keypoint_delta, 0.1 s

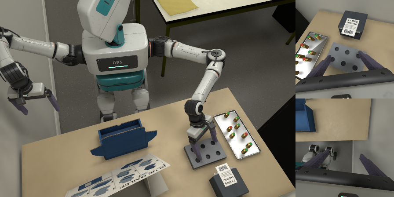R -469 852 494, 0 100 0, -99 0 -15, 128. L 303 990 368, 38 85 -37, -70 0 -71, 115. Base. Camera 1057, 1 84 55, 100 -2 0

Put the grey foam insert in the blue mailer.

L501507498 B500500500
